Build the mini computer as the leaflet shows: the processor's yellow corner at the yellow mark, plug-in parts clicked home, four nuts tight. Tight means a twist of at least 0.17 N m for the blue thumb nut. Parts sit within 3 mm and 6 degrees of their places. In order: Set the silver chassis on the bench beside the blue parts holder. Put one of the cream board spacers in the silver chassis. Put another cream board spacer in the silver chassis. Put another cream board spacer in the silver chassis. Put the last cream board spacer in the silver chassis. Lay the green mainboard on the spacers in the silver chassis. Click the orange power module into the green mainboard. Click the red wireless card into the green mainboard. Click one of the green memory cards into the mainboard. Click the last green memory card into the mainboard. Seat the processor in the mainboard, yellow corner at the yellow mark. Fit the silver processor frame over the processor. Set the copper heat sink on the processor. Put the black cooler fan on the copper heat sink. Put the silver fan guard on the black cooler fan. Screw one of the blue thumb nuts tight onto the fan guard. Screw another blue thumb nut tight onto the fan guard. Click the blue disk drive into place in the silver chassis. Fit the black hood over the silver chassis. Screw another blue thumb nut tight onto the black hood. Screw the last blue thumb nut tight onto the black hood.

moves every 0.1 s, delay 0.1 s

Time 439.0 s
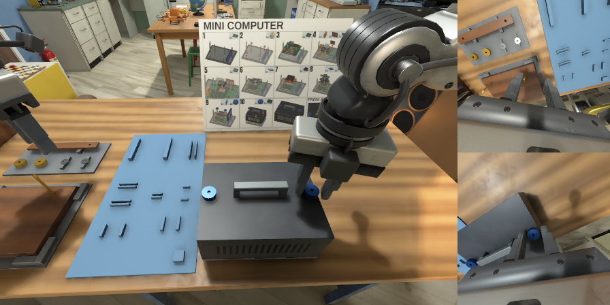C544 R531569301501600500599499484030e602509292 L412558318500600499587500452044e373511258 E494545

R500500500500447500500
R500500500500447500500
R500500500500448500500e501504501
R500500500500448500500
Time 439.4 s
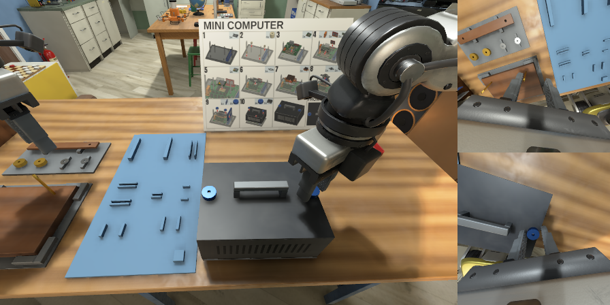C544 R531569301500600501581499559030e602511293 L412557318500600499587500452044e373511258 E494545

R500500500500447500500
R500500500500447500500e500505501
R501500500500447500500
R500500500500447500500
